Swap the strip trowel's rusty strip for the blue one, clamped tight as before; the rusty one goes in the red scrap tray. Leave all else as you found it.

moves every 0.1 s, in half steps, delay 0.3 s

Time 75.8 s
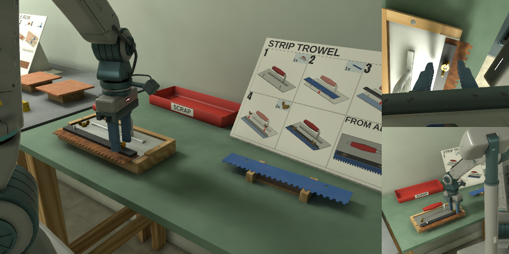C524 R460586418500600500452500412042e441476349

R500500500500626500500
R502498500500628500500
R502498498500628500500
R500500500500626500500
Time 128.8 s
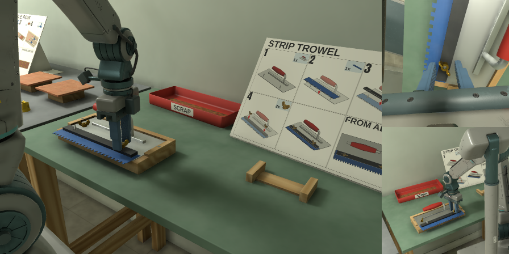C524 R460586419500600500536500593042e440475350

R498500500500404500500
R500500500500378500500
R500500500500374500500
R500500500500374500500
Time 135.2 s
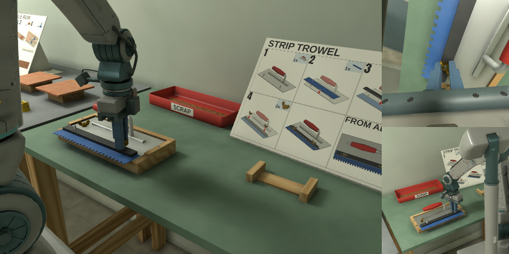C524 R460586418500600500533500594041e440475350

R500500498500448500500
R500502500500404500500
R502502500500380500500
R502502500500374500500
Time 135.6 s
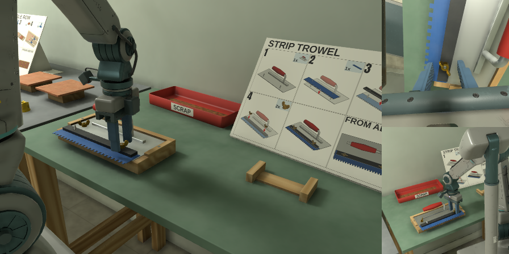C524 R460586418500600500523500597042e440475350

R500500500500372500500
R500500500500372500500
R500498500500374500500
R500500500500374500500
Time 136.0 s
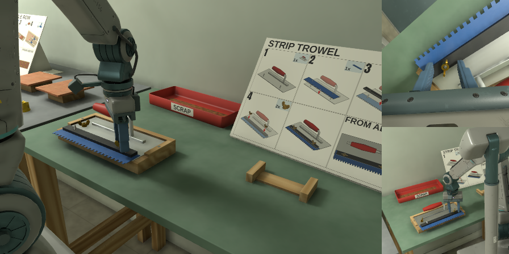C524 R460586418500600500440500580042e440475350

R500500500500374500500
R500500500500374500500
R500498500500374500500e509502498
R500498500500374500500
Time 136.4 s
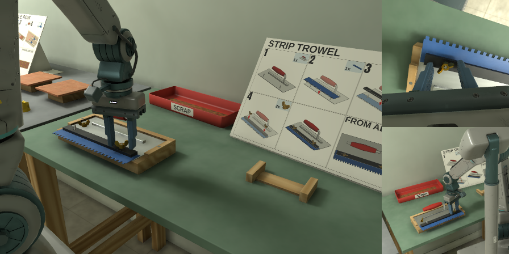C524 R460586418500600500400500503042e441475350

R502500498500374500500
R500500498500390500465
R500500500500472500500
R500500500500564500500
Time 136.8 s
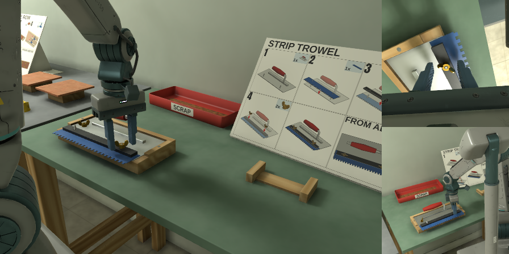C524 R460586418500600500435500424042e442476349

R500500502500616500500
R500500500500628500500
R502500502500628500500
R502500502500628500500
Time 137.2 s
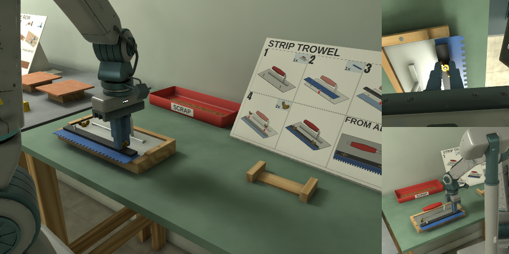C524 R460586418500600500421499439012e442476349

R502500502500628498500
R502500502500628498500
R502500502500628500500
R502500502500628500500
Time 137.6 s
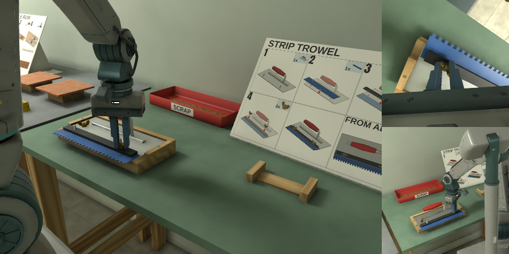C524 R460586418500600500403500524012e441476350

R502500502500628500500
R502500502500628498500
R502500500500626498500
R502500500500618500530
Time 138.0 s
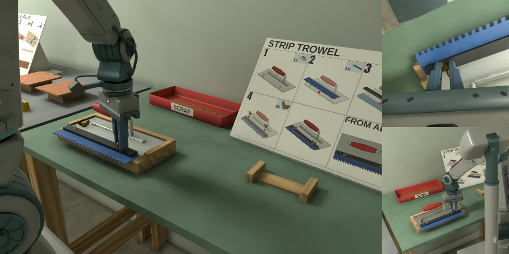C524 R459586418499600500459500591012e441476350

R502500500500578500500
hold
R500500500
hold
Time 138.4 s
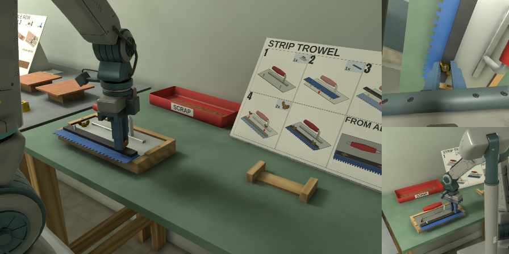C524 R460586418499600500534500594042e440476350

hold
R500500500500450500500
R500500500500402500500
R500500500500376500500
R500500500500374500500
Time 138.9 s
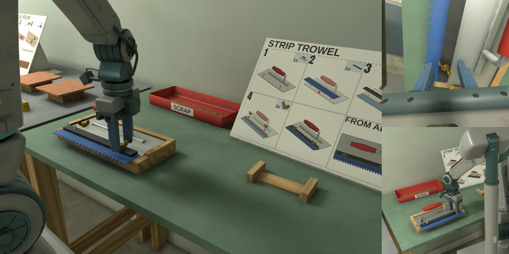C524 R460586418500600500525500597042e440476350

R500500498500374500500
R500502500500374500500
R500500500500372500500
R500498500500372500500
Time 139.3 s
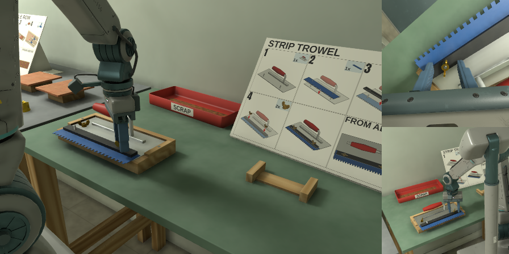C524 R460586418500600500441500581042e440476350

R500498500500374500500
R500500500500374500500
R502500500500374500500e511500498
R502500500500374500500
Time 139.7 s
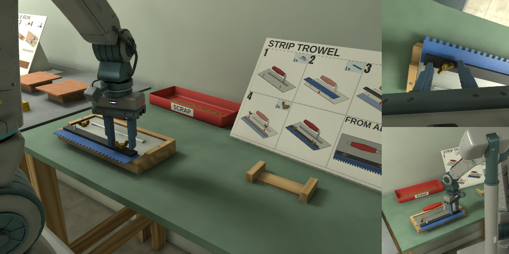C524 R460586418500600500400500503042e440476350

R500500500500374500500
R498500502500390500465
R498500500500472500500
R500500498500564500500
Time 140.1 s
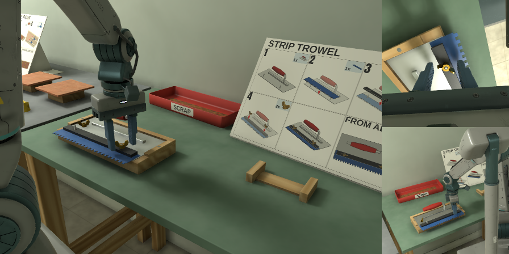C524 R460586418500600500435500424042e442476349

R502500500500616500500
R502500500500628500500
R502500500500628500500
R500500498500626500500
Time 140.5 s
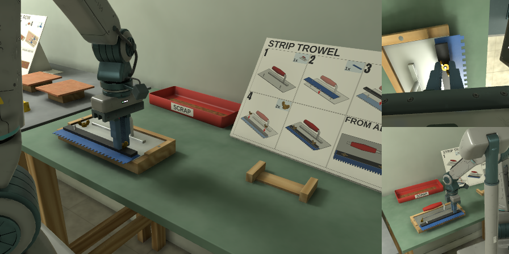C524 R460586418500600500421500439012e442476350

R500498498500626500500
R500498498500626500500
R500500498500628500500
R500500500500628500500
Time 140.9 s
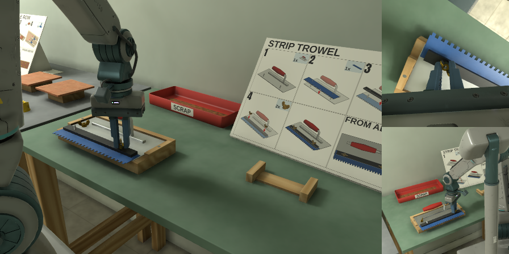C524 R460586418500600500403500524012e441475350

R500500500500626500500
R500500500500626500500
R500500500500626500500
R500500500500618500530
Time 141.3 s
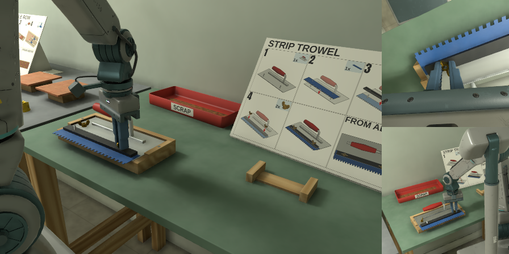C524 R460586418500600500459500591012e441475350

R500500500500578500500
hold
hold
R500500500500492500500
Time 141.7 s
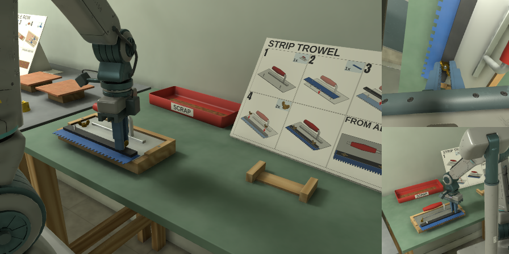C524 R460586418500600500534500594042e440475350

R500500500500450500500
R500500500500404500500
R500500500500378500500
R502500500500374500500
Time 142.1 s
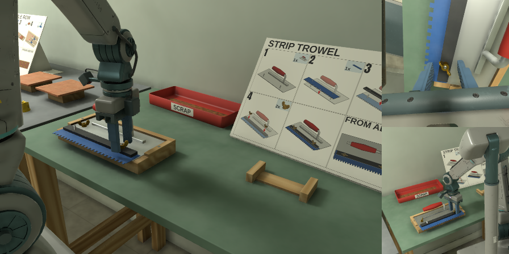C524 R460586418500600500524500597042e440475350

R502500500500374500500
R500500502500374500500
R498500502500374500500
R500498500500374500500
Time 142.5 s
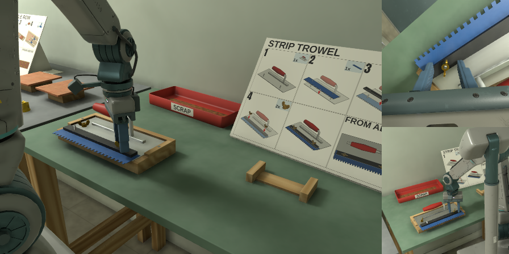C524 R460586418500600500440500580042e441475350

R500500500500374500500
R500500500500372500500e511502498
R500500500498372500500
R502500498500374500500
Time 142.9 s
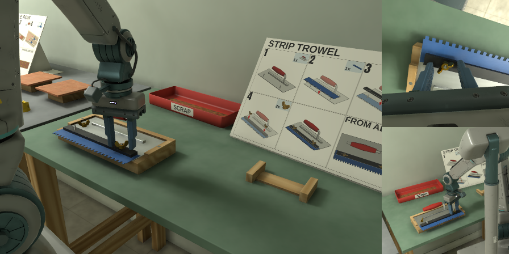C524 R460586418500600500400500504042e441475350

R498500500500374500500
R500500500500390500465
R500500500500474500500
R500500500500564500500
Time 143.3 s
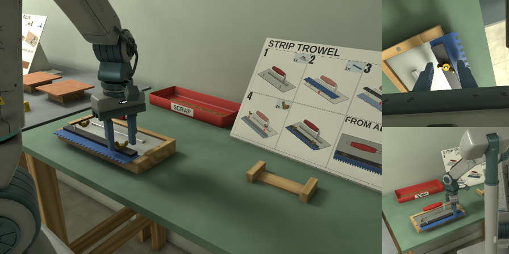C524 R460586418500600500435500424042e442476349

R500500502500616500500
R500498500500626500500
R500498500500628500500
R500500500500628500500
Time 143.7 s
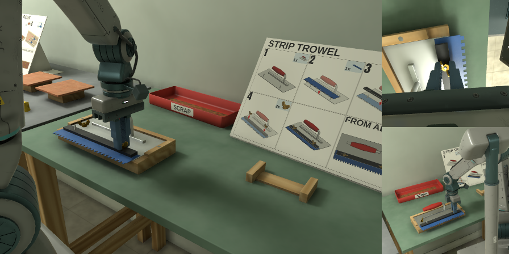C524 R460586418500600500421499439012e442476350

R500500500500626500500
R500500500500626500500
R500500500500626500500
R500500500500628500500
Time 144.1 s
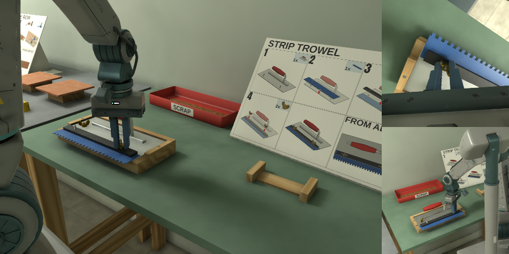C524 R460586418500600500403500524012e441476350

R500500500500628500500
R500498500500626500500
R500498500500626500500
R500498500500618500530
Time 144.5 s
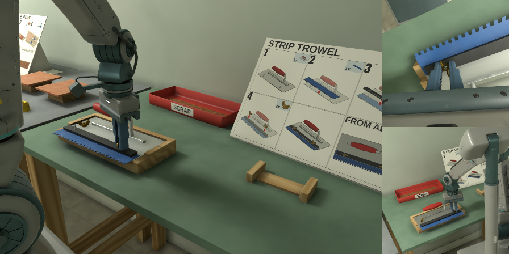C524 R460586418500600500459500591012e441476350

R500498500500578500500
hold
hold
hold
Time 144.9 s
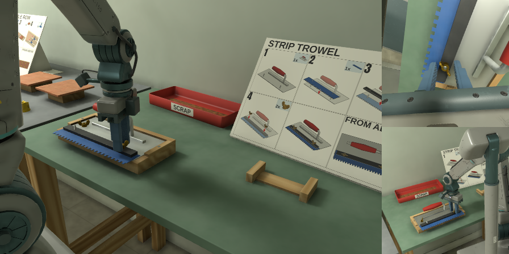C524 R460586418500600500534500594042e440476350

hold
R500500500500500500500
R500500500500494500500
R502500500500452500500
R502500500500404500500
R502500500500378500500
